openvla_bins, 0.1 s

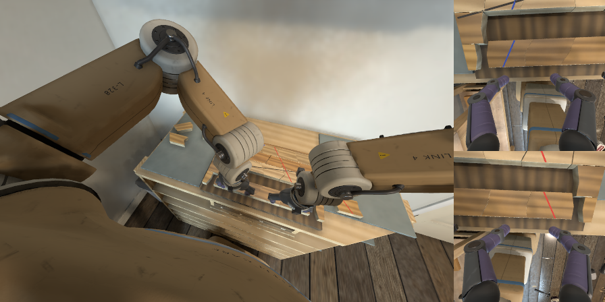R 201 183 514, 7 46 88, 95 25 -21, 68, tips 0 -42 146, 0 42 146. L 29 139 550, 7 46 88, 95 24 -20, 72, tips 0 45 146, 0 -44 146. Base. Camera 604, 0 -63 -78

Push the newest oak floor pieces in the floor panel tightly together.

129 130 129 128 128 128 138 128 128 128 128 128 128 127 130 130 128 128 128 146 128 128 128 128 128 128 128 128 128
